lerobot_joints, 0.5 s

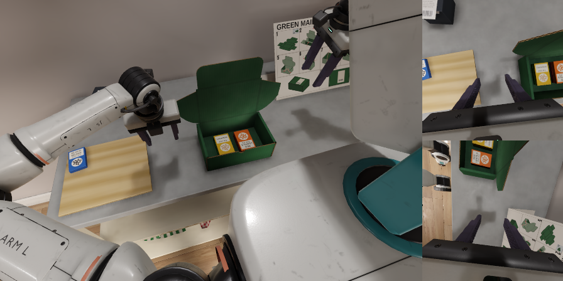R joints 126 48 -113 96 -73 86 -43, 507 -265 226, 17 0 -98, 98 -5 17, 66. L joints 102 56 -97 116 -97 81 60, 481 237 125, 29 -1 -96, -2 -100 1, 72. Torso joints 331. Base. Camera 43 195 624, 60 -16 -78, -29 -96 -3
{"right_j1.pos": 125.8, "right_j2.pos": 48.1, "right_j3.pos": -112.5, "right_j4.pos": 96.1, "right_j5.pos": -73.5, "right_j6.pos": 85.5, "right_j7.pos": -43.4, "right_grip.pos": 51, "left_j1.pos": 101.8, "left_j2.pos": 56.1, "left_j3.pos": -97.0, "left_j4.pos": 116.0, "left_j5.pos": -97.4, "left_j6.pos": 80.6, "left_j7.pos": 59.6, "left_grip.pos": 56, "t1.pos": 331.1, "forward.pos": 0.0, "left.pos": 0.0, "turn_left.pos": 0.0}

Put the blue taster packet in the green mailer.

{"right_j1.pos": 125.8, "right_j2.pos": 48.0, "right_j3.pos": -112.5, "right_j4.pos": 96.0, "right_j5.pos": -73.4, "right_j6.pos": 85.6, "right_j7.pos": -43.4, "right_grip.pos": 51, "left_j1.pos": 97.7, "left_j2.pos": 68.4, "left_j3.pos": -96.0, "left_j4.pos": 100.9, "left_j5.pos": -97.1, "left_j6.pos": 76.6, "left_j7.pos": 36.9, "left_grip.pos": 56, "t1.pos": 331.0, "forward.pos": 0.0, "left.pos": 0.0, "turn_left.pos": 0.0}
